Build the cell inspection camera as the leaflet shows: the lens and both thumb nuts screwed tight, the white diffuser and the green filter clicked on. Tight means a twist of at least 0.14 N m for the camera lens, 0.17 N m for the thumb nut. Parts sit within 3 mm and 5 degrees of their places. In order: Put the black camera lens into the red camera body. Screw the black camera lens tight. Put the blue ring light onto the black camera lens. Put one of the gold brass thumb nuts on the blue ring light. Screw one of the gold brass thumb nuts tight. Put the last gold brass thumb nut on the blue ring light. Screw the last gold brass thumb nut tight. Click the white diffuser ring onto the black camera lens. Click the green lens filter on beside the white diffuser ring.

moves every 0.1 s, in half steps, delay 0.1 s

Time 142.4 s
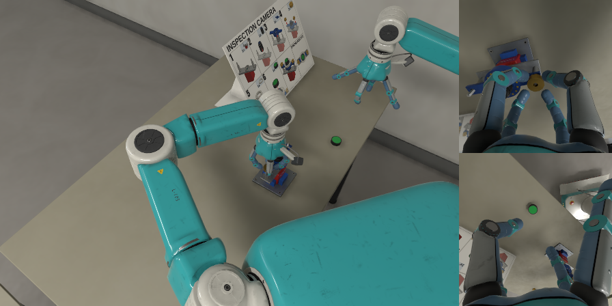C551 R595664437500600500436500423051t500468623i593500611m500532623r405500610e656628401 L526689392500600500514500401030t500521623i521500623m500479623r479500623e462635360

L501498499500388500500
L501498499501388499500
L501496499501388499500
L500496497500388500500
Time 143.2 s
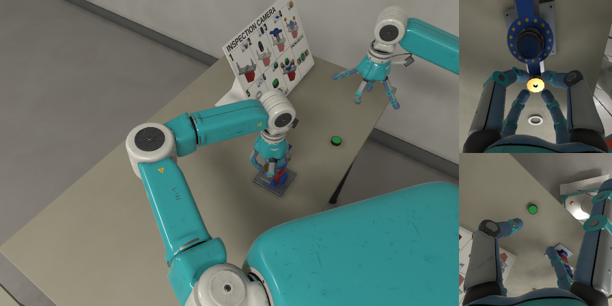C551 R595664437500600500436500423051t500468623i593500611m500532623r405500610e656628401 L527689392500600500598500522030t500521623i521500623m500478623r479500623e462633360

L501498499500388500500
L500498497500388500500
L500498497500388500500e500488500
L501498499500388500500
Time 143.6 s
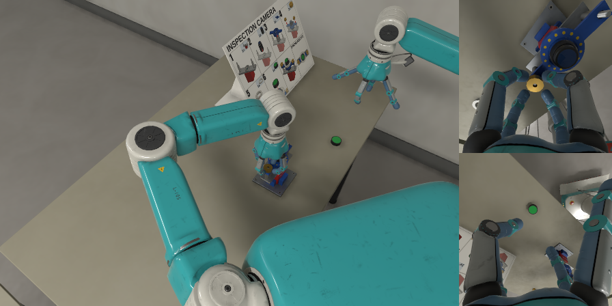C551 R595664437500600500436500423051t500468623i593500611m500532623r405500610e656628401 L527689392500600500549500587030t500521623i521500623m500478624r479500623e462632360

L501496499500388500500
L501498499500388500500
L500496500500388500500
L501496499500388500500
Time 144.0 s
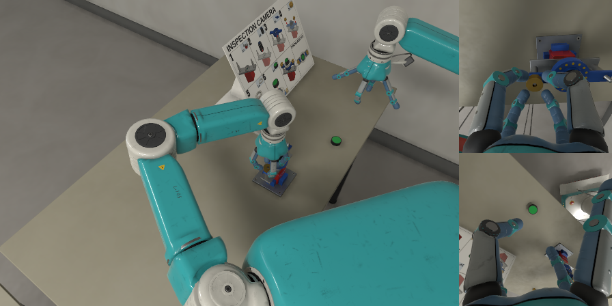C551 R595665437500600500436500423051t500468623i593500611m500532623r405500610e656627401 L527689392500600500468500595030t500521623i521500623m500478623r479500623e462630360

L500496497500388500500
L499498499500388500500
L500498500500390500500
L500502500500408500500
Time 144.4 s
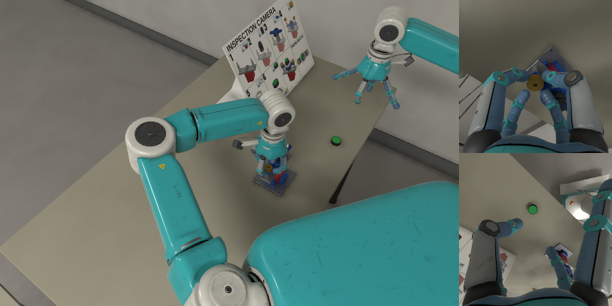C551 R595665437500600500436500423051t500468623i593500611m500532623r405500610e656627401 L527689392500600500409500541030t500521623i521500623m500478623r479500623e462629359

L500508497500432500500
L500506497500460500500
hold
hold
